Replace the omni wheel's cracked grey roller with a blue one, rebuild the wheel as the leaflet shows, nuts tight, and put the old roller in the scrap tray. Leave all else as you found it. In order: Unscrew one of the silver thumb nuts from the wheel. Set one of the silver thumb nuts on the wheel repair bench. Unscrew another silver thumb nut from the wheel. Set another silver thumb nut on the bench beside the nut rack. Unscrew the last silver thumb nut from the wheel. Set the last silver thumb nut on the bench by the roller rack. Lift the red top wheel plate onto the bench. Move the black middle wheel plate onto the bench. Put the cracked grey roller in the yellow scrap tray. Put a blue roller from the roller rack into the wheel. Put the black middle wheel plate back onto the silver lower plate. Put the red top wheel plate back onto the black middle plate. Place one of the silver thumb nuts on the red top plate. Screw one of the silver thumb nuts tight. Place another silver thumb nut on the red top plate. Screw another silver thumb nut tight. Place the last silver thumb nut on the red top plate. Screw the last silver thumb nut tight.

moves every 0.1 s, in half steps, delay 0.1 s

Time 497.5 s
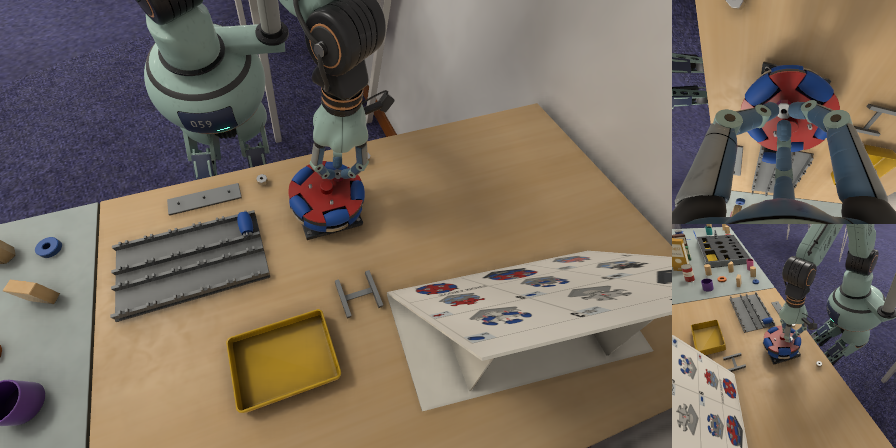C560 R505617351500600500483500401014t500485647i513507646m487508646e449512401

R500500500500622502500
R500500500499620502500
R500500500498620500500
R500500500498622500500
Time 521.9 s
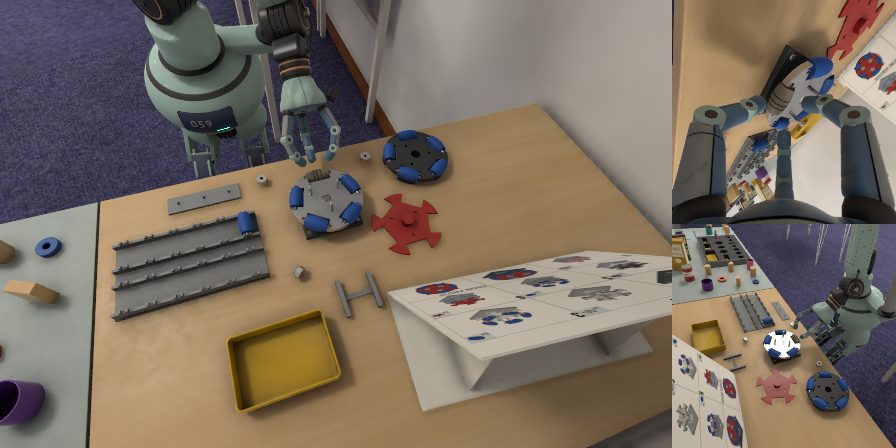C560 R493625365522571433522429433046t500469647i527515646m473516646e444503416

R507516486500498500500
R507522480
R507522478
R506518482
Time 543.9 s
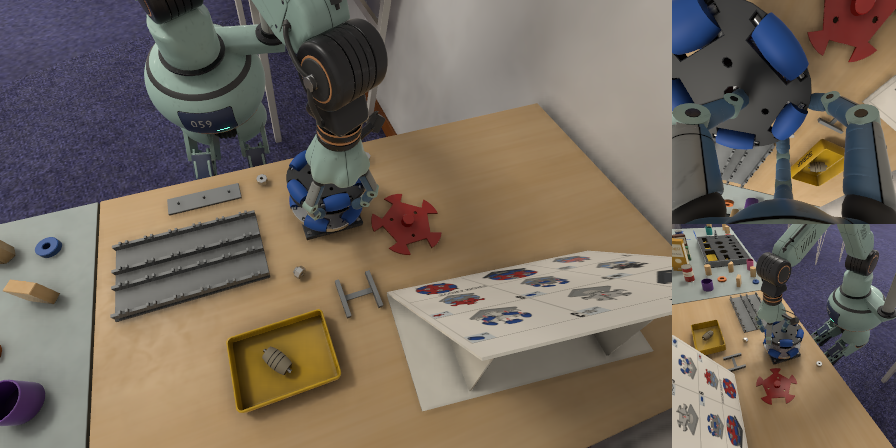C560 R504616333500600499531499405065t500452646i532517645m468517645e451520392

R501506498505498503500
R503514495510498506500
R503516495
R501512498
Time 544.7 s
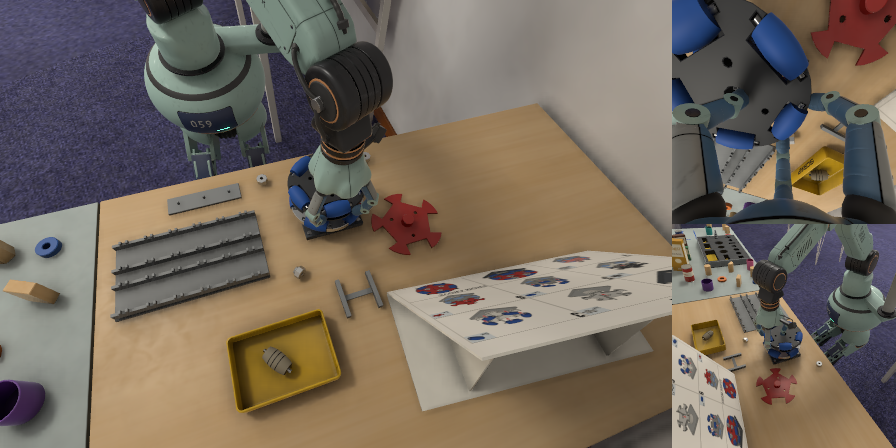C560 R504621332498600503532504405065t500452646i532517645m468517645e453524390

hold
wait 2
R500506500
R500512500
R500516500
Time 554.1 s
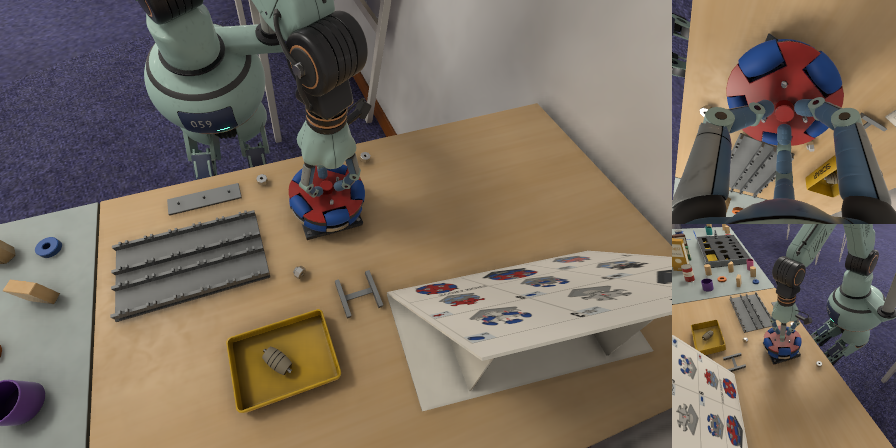C560 R499618344501600501537500407028t500478646i519511646m481511646e447513398

R476464430500416498500
R471482417500398500500m499500500
R470500411498386500500
R470514413498384499500
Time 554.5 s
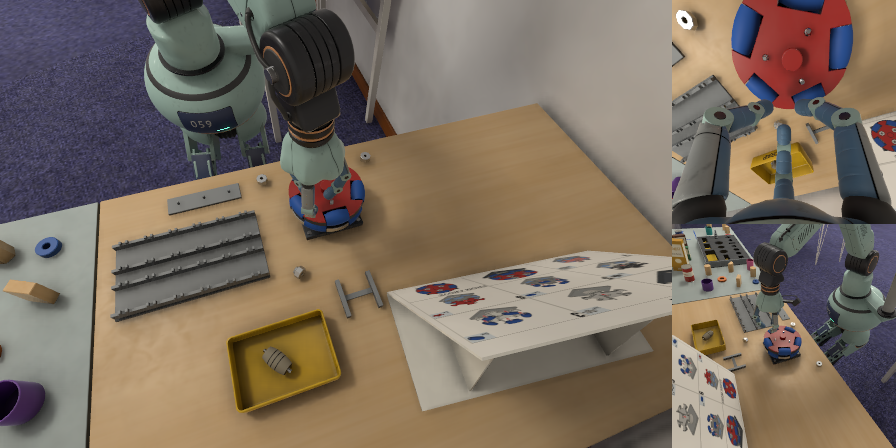C560 R494613329500600501583500445029t500478646i519511646m481511646e446516393

R472532420500384498500
R474554428498386500500
R481572447498406500500
R491582473498436499500
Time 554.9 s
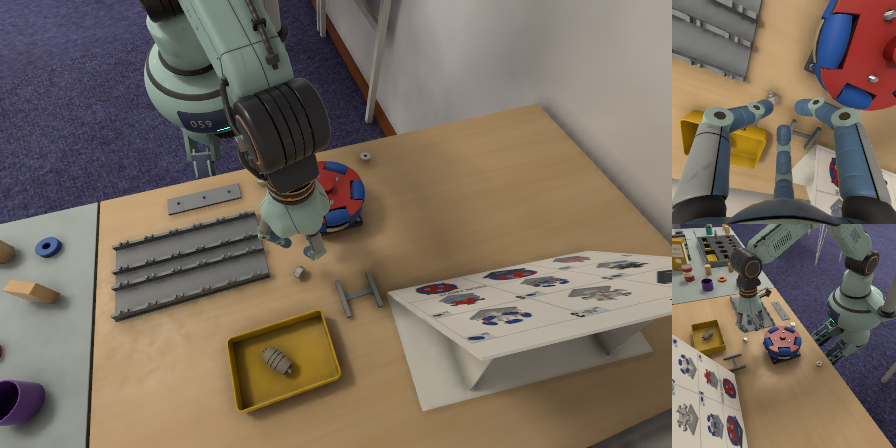C560 R488624312500600501595500532029t500478646i519511646m480511646e447530380

R498566492498466499500
R500532502
R500508502
hold
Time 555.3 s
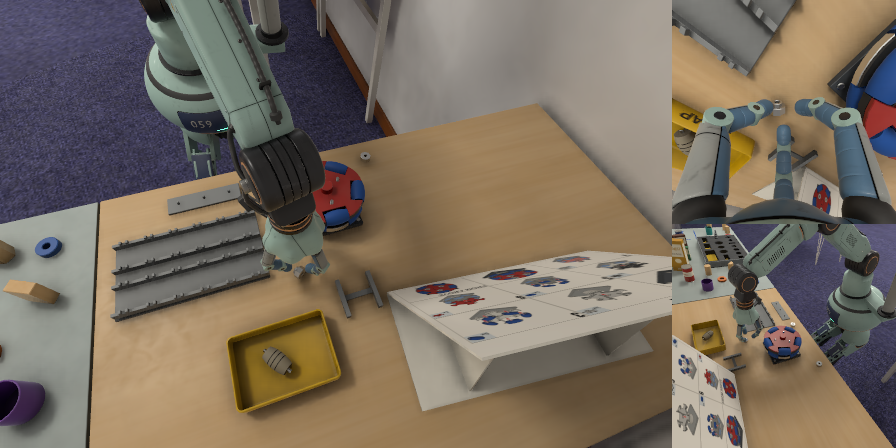C560 R488633311500600500589500546029t500478646i519511646m480511646e448533378

hold
R501486498500544500500t500496500i503502500m497502500
R501474498500588502500
R501474498500608502500
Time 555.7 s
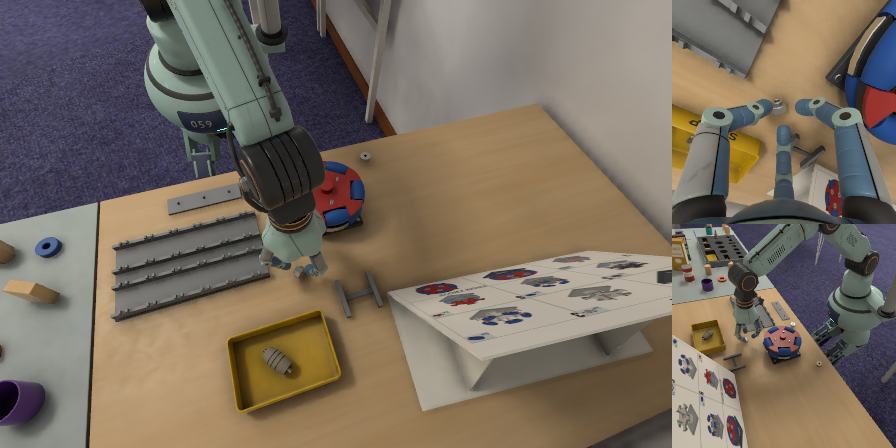C560 R488631310500600500597500525032t500476646i521512646m479512646e448533378

R503484495500610500500
R503492495500612500500
R503494495500612502500
R503496497500614502500
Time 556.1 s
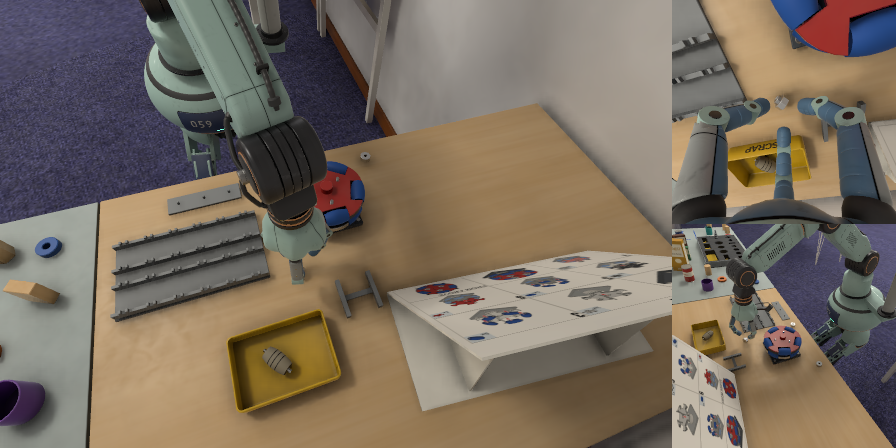C560 R489628310500600500584500446036t500474646i522513646m477513646e448532379

R503496497500614500500
R501498496500614500500
R501500496500612500500
R503500497500612502500
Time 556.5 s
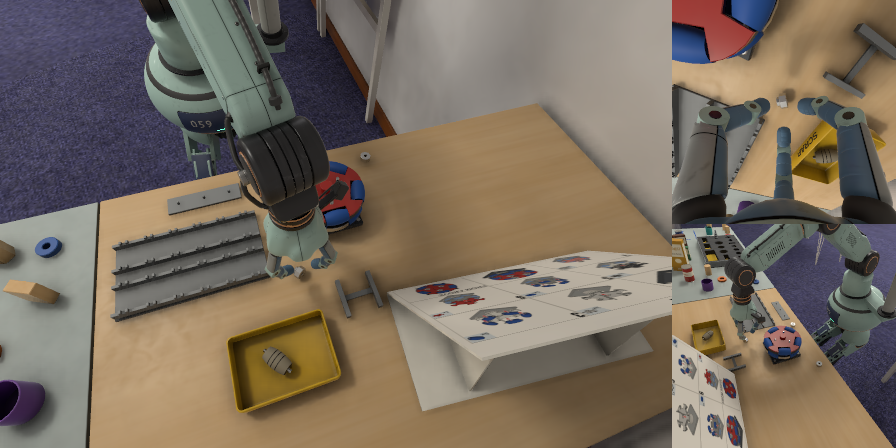C560 R489627309500600500516500401036t500474646i522513646m477513646e448533378

R503500497499614502500
R503502495498612500500
R501504496500612500500
R501504496500614500500
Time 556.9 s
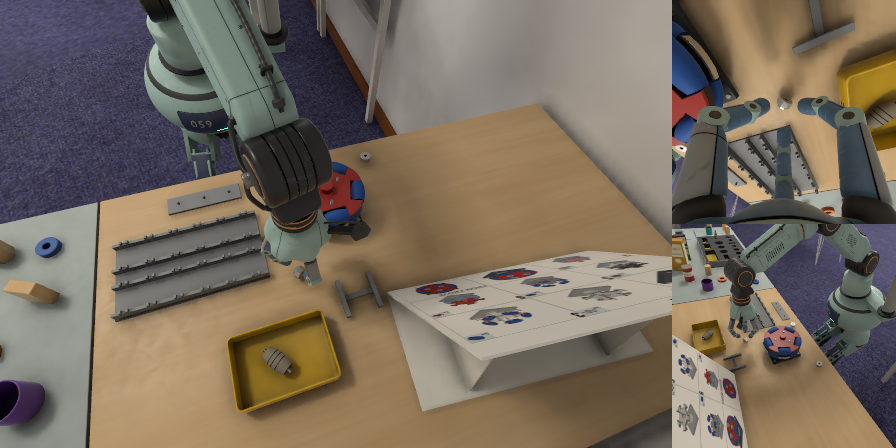C560 R490627308500600500429500429036t500474646i522513646m477513646e448534378

R503506495500612502500
R503508497500612502500
R503512497498612500500
R503520497498610500500
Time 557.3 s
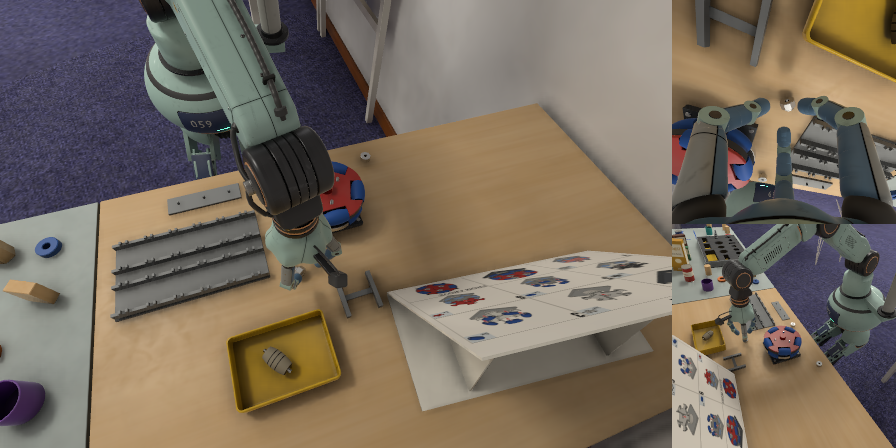C560 R490629307500600500400500495036t500474646i522513646m477513646e449536377

R501526498500602500500
R501518498500564500500
R500506498
hold
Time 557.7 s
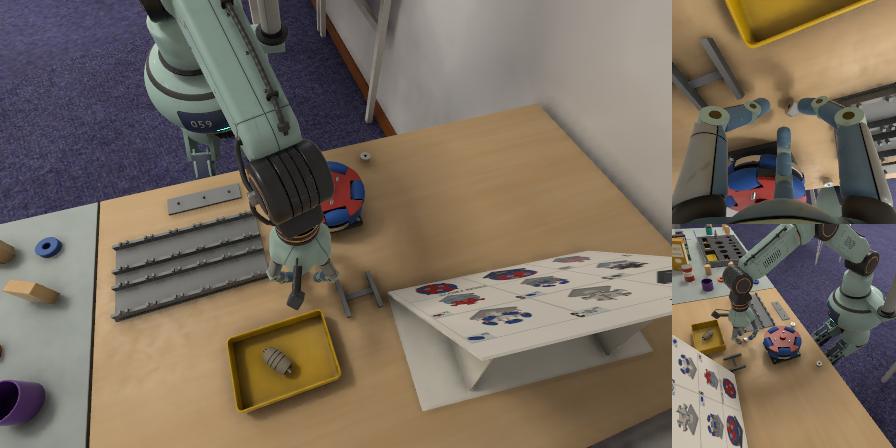C560 R491633306500600500414500551036t500474646i522513646m477513646e450537376

R500500500
R500502500500500500500
R498510500500506500500
R496520501500510500500
R496524501500508502500
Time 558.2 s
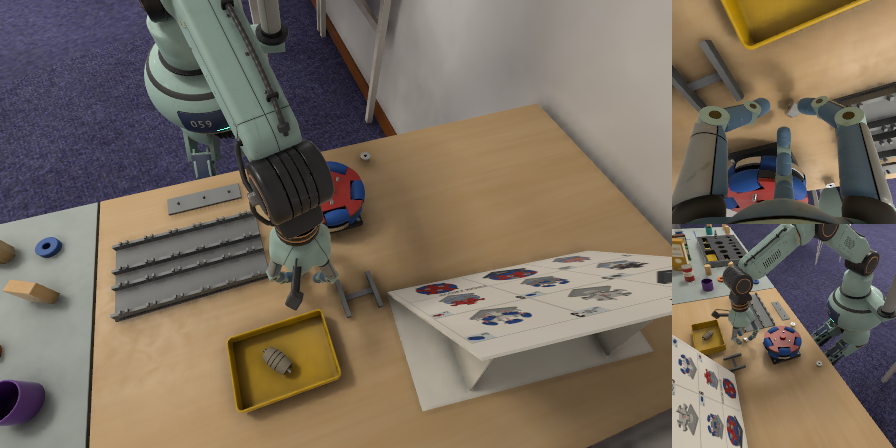C560 R490634307500600500416500554036t500474646i522513646m477513646e450538375

R498524500
R502520500
R500514500t500504500i496497500m504498500
R500508500
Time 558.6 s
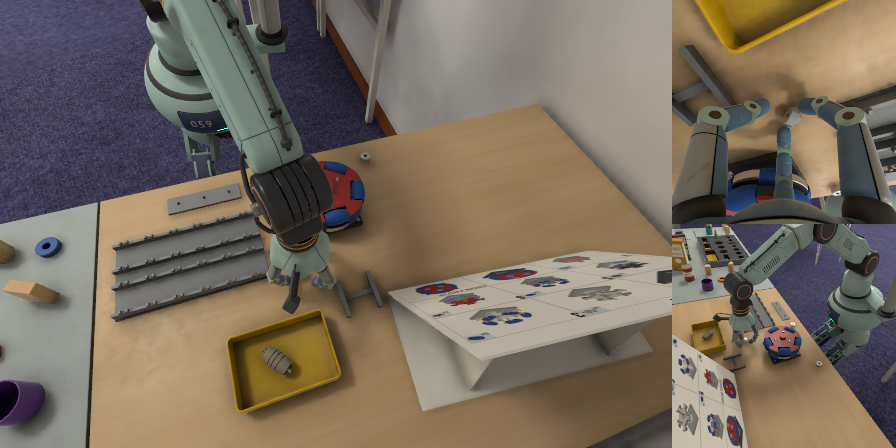C560 R490639307500600500417500556036t500474646i522513646m477513646e450540374

Rm504498500
Rt500504500i496498500m504498500
Rm503498500
Rt500499500i499500499m501499499
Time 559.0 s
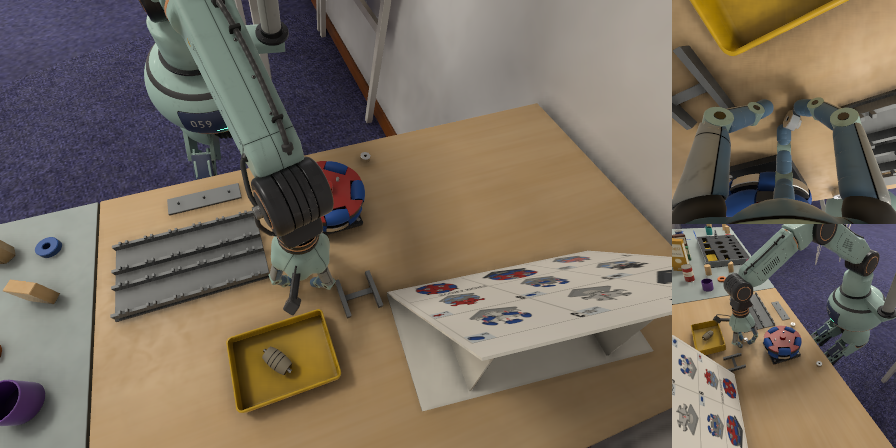C560 R490640307500600500417500556027t500478646i519510647m481511647e450540374

Rt500501499i495497497m505497497
Rt500505497i490495495m510495495
Rt500509496i487493493m513493493
Ri487494494
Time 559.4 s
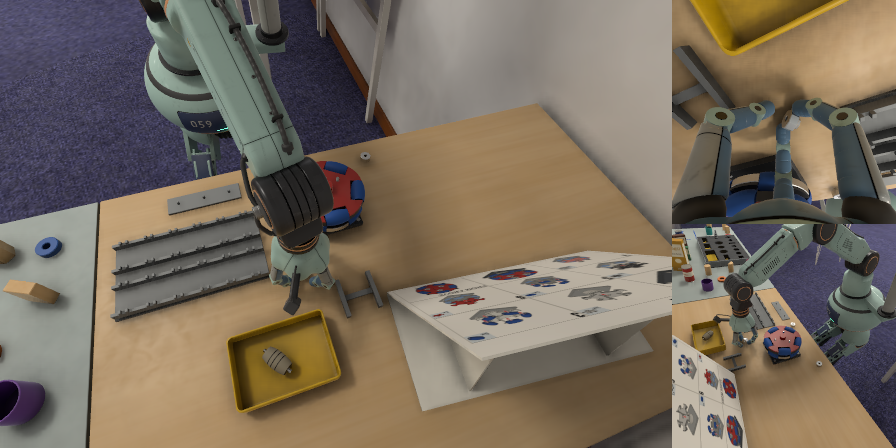C560 R490640307500600500417500556022t500481645i517508646m483508645e450540374

Rm512496495
Rt500501500i488497495
hold
hold
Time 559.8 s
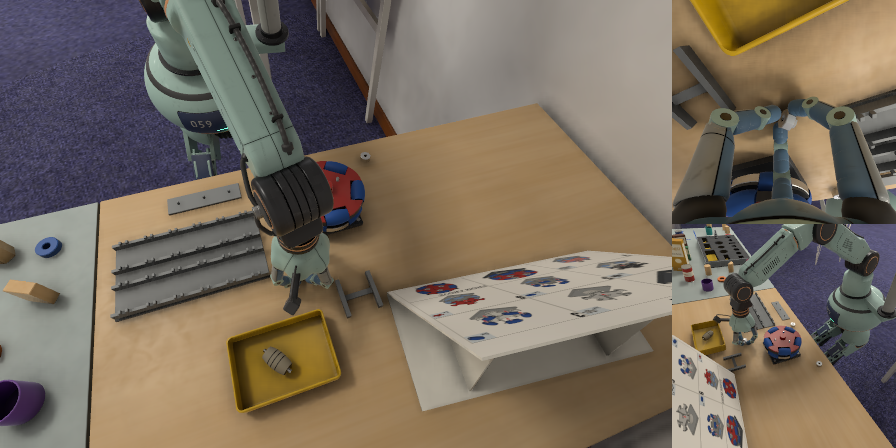C560 R490640307500600500417500556015t500488642i516504644m483504645e450540374

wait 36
R500498500
R500490500
R500480500
R500472500
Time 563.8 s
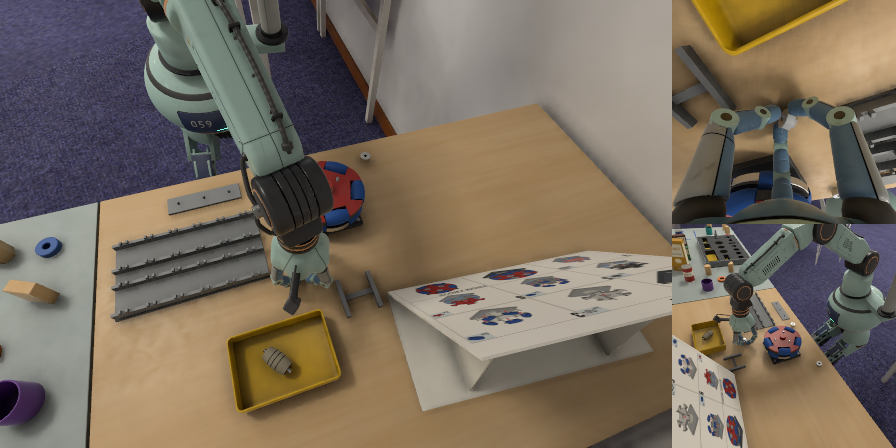C560 R490639307500600500417500556015t500487642i516504644m483504645e450540374

R500470500
R500480500
R500494500
hold
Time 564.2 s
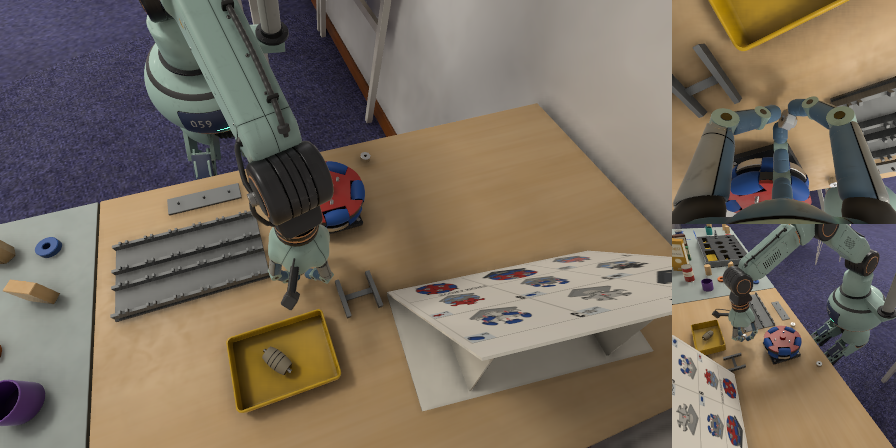C560 R490633307500600500417500556015t500487642i516504644m483504645e450538376

hold
R507468504494478501500
R515440511489454505500
R522438515486436510500
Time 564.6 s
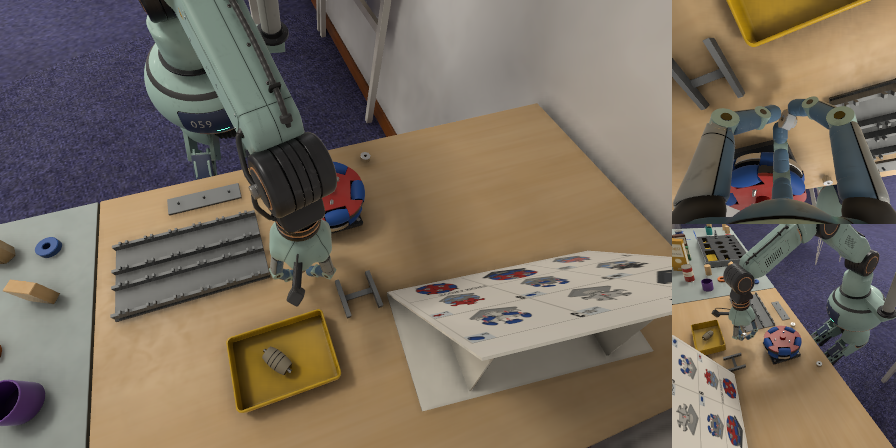C560 R491629307499600497411501546015t500487642i516504644m483504645e450536377

R524458515485426514500
R526472514485422516500
R527476516486420518500
R527480516487420522500
